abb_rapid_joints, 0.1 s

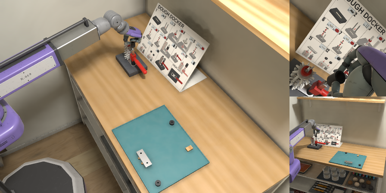R joints 6 95 177 -7 -59 11, 810 -82 176, -2 0 -100, 97 -26 -2, 4, tips 18 30 104, 18 65 105, 7 33 76, -8 29 69, -17 31 61. Torso joints 708. Base. Camera 29 -940 1172, 45 44 -78, 70 -71 0
MoveAbsJ [5.9,94.5,177.3,-6.6,-59.3,10.7], vmax, fine, tool0;
g_MoveTo 4.1;
Set_thumb [17.7,29.6,104.2];
Set_index [18.3,64.5,105.0];
Set_middle [6.7,32.8,75.8];
Set_ring [-7.8,29.2,68.6];
Set_little [-16.8,30.7,61.0];
Set_torso [708.1];
Set_base [0.0,0.0,0.0];

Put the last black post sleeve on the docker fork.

MoveAbsJ [5.9,94.2,176.2,-6.6,-58.9,10.8], vmax, fine, tool0;
g_MoveTo 0.0;
Set_thumb [17.5,30.5,103.1];
Set_index [19.0,60.2,103.1];
Set_middle [6.8,32.8,75.6];
Set_ring [-8.0,29.2,66.7];
Set_little [-16.1,30.8,61.8];
